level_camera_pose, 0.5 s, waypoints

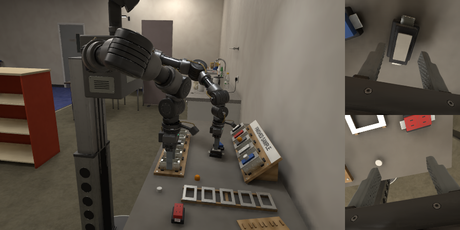R 4 412 777, 0 100 0, -13 0 -99, 70. L 270 553 1235, 0 100 0, -31 0 -95, 51. Base. Camera 619, 1 29 96, 100 -2 0
R501603444500600500487500401070 L567638559500600500469500405051 B500500500

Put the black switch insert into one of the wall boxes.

L567645559500600500469500405051
